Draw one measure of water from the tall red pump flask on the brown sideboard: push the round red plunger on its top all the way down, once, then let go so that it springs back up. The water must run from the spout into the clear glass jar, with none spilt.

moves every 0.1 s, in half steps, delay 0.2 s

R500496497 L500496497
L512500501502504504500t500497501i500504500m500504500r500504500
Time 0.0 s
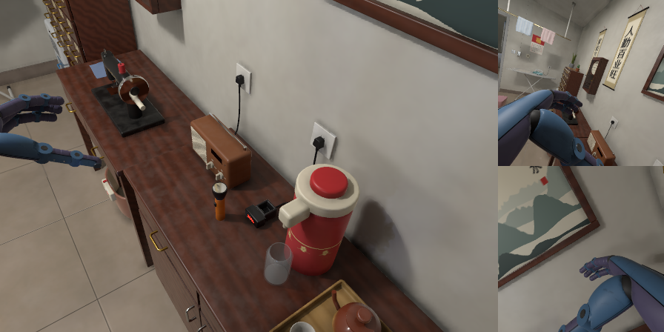C544 R611584269486523596599497515116t515473639i523611642m506611642r489611637e584690181 L435584356565540565564518425116t515527639i523389642m506389642r489389637e298600315

L531508509504508508500t500496502i500505500m500505500r500505500
L558518519506514515500i500505500m500505500r500505500
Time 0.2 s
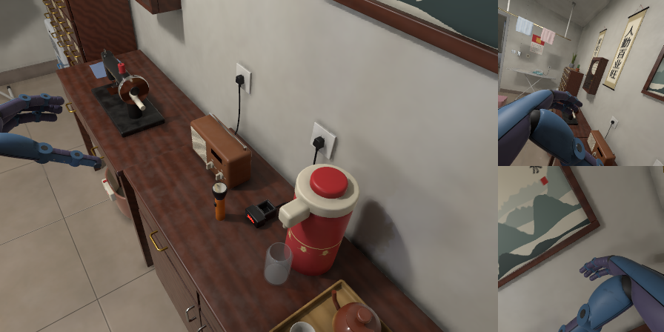C544 R611583269486524596599497515116t515473639i523611642m506611642r489611637e584690181 L436584356565541564562520424116t515525639i523391642m506391642r489391637e299599316

R501498496 L582526527507518523500t500496501i500505500m500505500r500505500
L594528531509522527500t500495501i500505500m500505500r500505500e554454528
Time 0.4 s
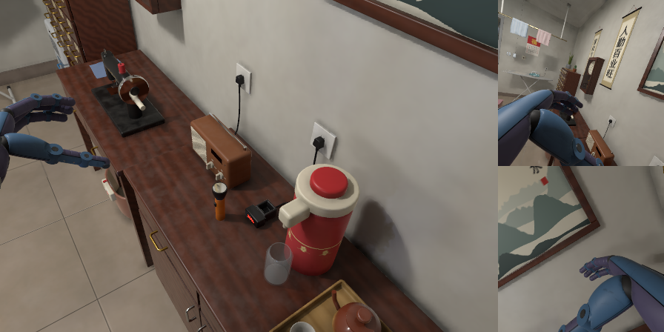C544 R611583269486524596599497515116t515473639i523611642m506611642r489611637e584690181 L441586358566543562558523422115t515523640i523394642m506394642r489393637e302597318

L597528531512524527500t500494501i500505500m500505500r500505500e558456529
L597528531512526527500t500494500i500505500m500505500r500505500e561460532
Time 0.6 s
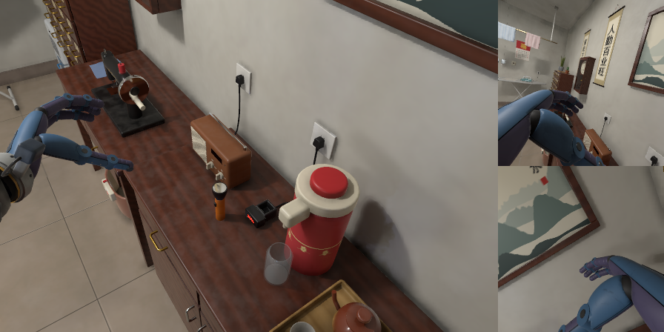C544 R611584270486524596599497515116t515473639i523611642m506611642r489611637e585690181 L451590362566548558550531419108t515520641i523397642m506397642r490396637e308592321

L597530531512524527500t500495500i500505500m500505500r500505500e567458531
L597530534511524526500t500496500i500505500m500505500r500505500e571456529
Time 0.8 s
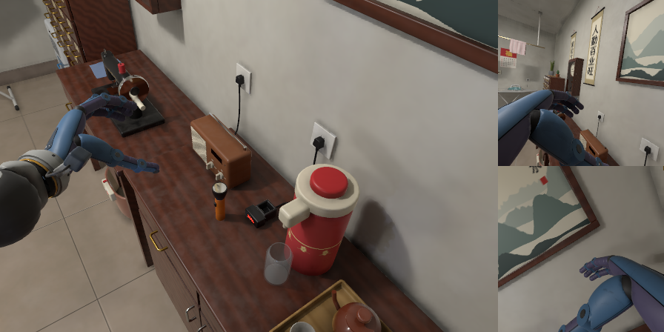C544 R611584269486524596599497515116t515473639i523611642m506611642r489611637e585690181 L462593365565552555539539417101t515516641i523400642m506400642r490399637e314587323

L599530532511526526500t499497503i500505500m500505500r500505500e575456527
R498496496 L599528532511526526500t500495500i500505500m500505500r500505500
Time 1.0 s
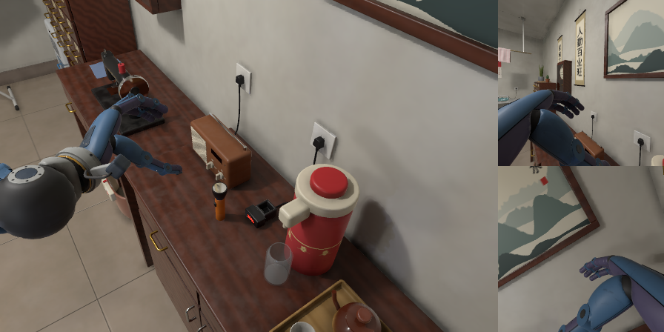C544 R611584269486524596599497515116t515473639i523611642m506611642r489611637e585690181 L472597369564557551527546415095t515513641i523403642m506403642r490403637e321582326

L599528532512524527500t500498500i500505500m500505500r500505500
L599530532512524527500t500497498i500505500m500505500r500505500
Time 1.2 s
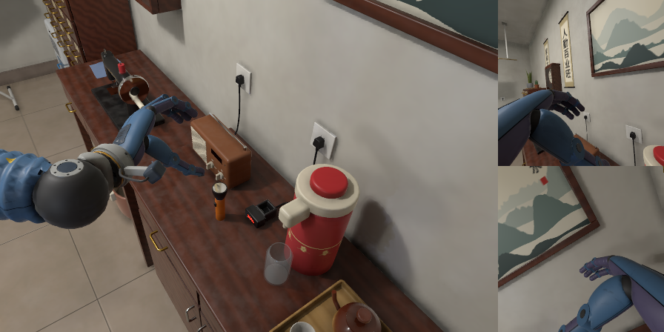C544 R611583269486524596599497515116t515473639i523611642m506611642r489611637e585690181 L485602373562562547512552415088t515510643i523407642m506407642r490406637e329577328

L600530533511526526500t500498499i500505500m500505500r500505500e593460520
L600528533511526526500i500505500m500505500r500505500
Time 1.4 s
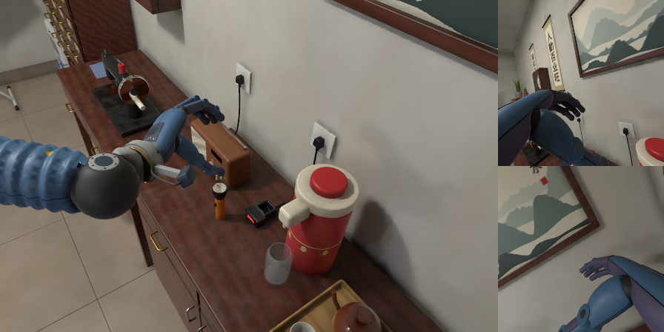C544 R611584269486524596599497515116t515473639i523611642m506611642r489611637e584690181 L493605376560566545502555417085t515510642i523410642m506409642r490409637e338573330

L599526532511524526500i500505500m500505500r500505500
L600528531511524526500t500495498i500505500m500505500r500505500e601490536
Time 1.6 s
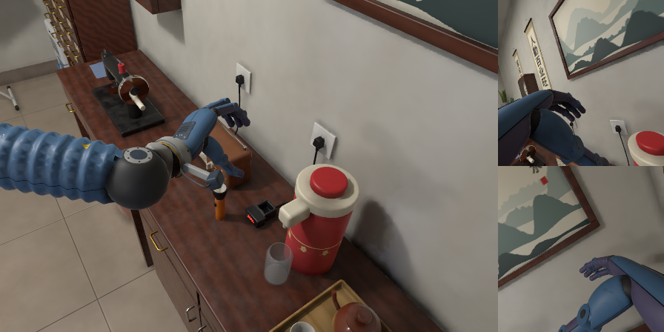C544 R611584269486524596599497515116t515473639i523611642m506611642r489611637e585690181 L506610381557571542486558420081t515509642i523413642m506413642r490413637e347568331

L600530531511524526500t500497500i500505500m500505500r500505500e598510549
L597534534511524526500t500496500i500505500m500505500r500505500e596526555
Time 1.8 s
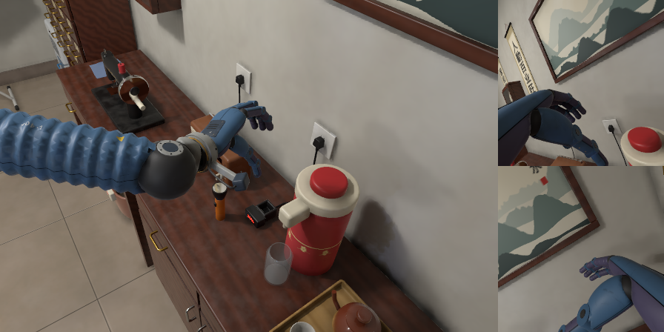C544 R611584269486524596599497515116t515473639i523611642m506611642r489611637e584690181 L514612383554574540477559423077t515507642i523416642m506415642r490415637e358566334

L596536533512524527500t500495501i500505500m500505500r500505500e595534557
L595542530511524526500t500495501i500505500m500505500r500505500e597536554
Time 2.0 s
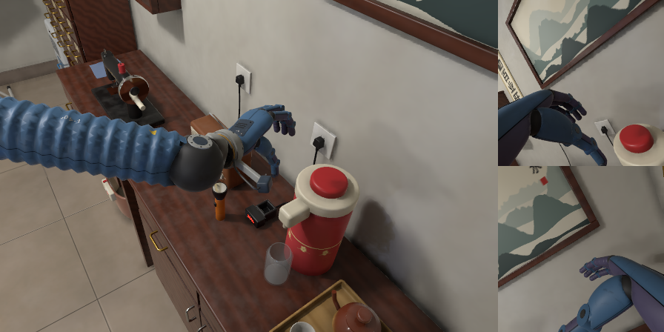C544 R611584269486524596599497515116t515473639i523611642m506611642r489611637e585690181 L524617387549578538464558427071t515505642i523419642m506419642r490418637e367567339

L594544529510524523500t500495501i500505500m500505500r500505500e598538549
L586548525508520519500t500495501i500505500m500505500r500505500e591550549
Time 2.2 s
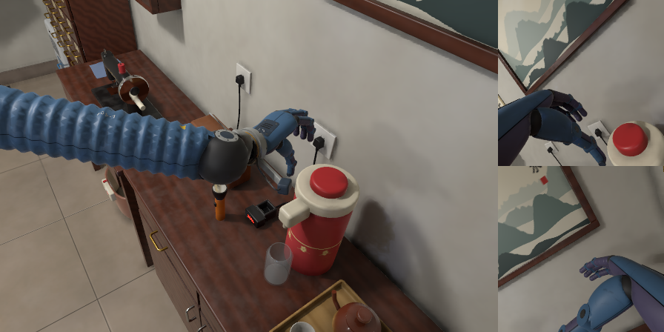C544 R611584270486524596599497515116t515473639i523611642m506611642r489611637e585690181 L534622390544581538452557433065t515501642i523422642m506422642r490421637e377571344

L573552523506514515500t500495501i500505500m500505500r500505500e583550543
L555546517504508508500t500495501i500505500m500505500r500505500e568536529
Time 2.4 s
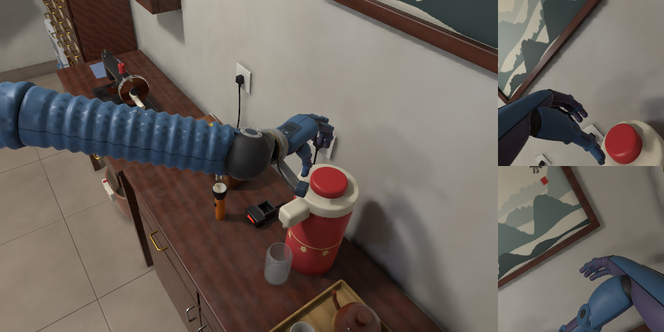C544 R611584269486524596599497515116t515473639i523611642m506611642r489611637e585690181 L545629394540584537442554439057t515498643i523426642m506426642r490425637e386575348

L536528509t499496500i500505500m500505500r500505500
L518514503t499496500i500505500m500505500r500505500
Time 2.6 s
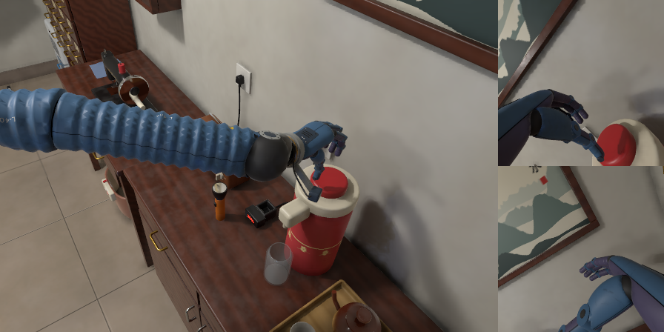C544 R611584270486524596599497515116t515473639i523611642m506611642r489611637e585690181 L550635396538585537439553441051t515495644i523429642m506429642r490428637e392578351

Lt500496500i500505500m500505500r500505500
Lt500495500i500505500m500505500r500505500
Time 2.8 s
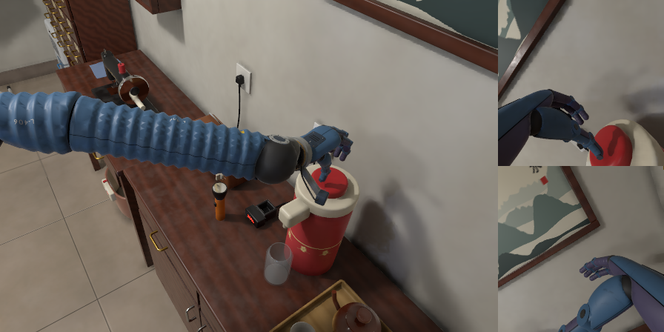C544 R611583269486524596599497515116t515473639i523611642m506611642r489611637e585690181 L551636396538585537439553441045t515492644i523432642m506432642r490431637e394579352

Lt500495500i500505500m500505500r500505500
Lt500495500i500505500m500505500r500505500
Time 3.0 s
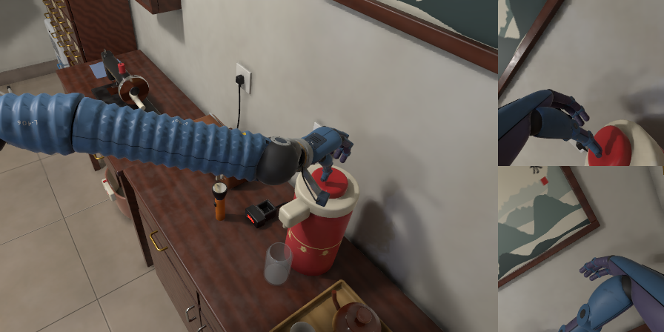C544 R611583269486524596599497515116t515473639i523611642m506611642r489611637e585690181 L552636396539585537439553441040t515490644i523435642m506434642r490434637e395579352

Lt500495500i500505500m500505500r500505500
Lt500495500i500505500m500505500r500505500
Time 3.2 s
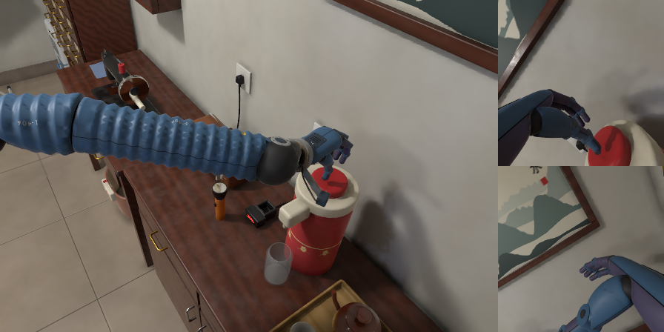C544 R611584269486524596599497515116t515473639i523611642m506611642r489611637e585690181 L552636396539585537439553441032t515485644i523439642m506438642r490438637e395580352

L499494494t500495500i500505500m500505500r500505500
L498490493t500495500i500505500m500505500r500505500
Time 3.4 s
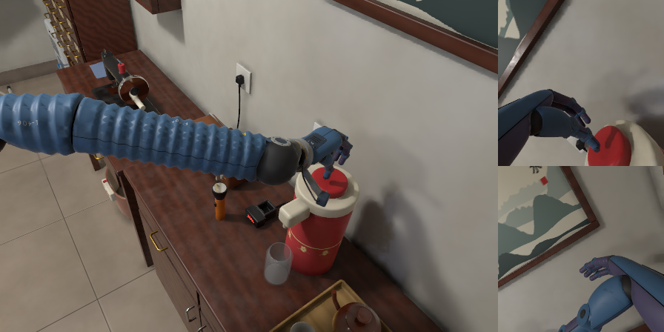C544 R611584269486524596599497515116t515473639i523611642m506611642r489611637e585690181 L552636396539585537439553441027t515482644i523441642m506441642r490440637e395580352

Lt500495500i500505500m500505500r500505500
Lt500495500i500505500m500505500r500505500
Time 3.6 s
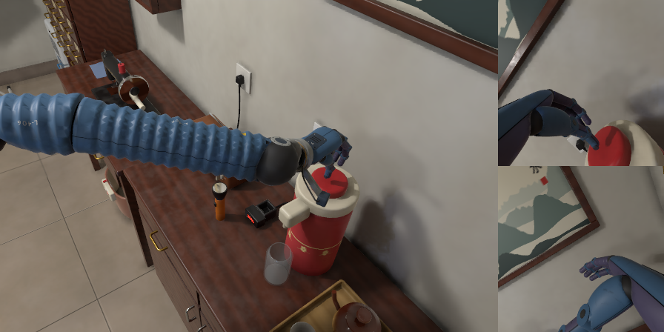C544 R611584269486524596599497515116t515473639i523611642m506611642r489611637e585690181 L552635396539585537439553441019t515478644i523445642m506445642r490444637e395579352

Lt500495500i500504500m500504500r500504500
Lt500495500m500503500
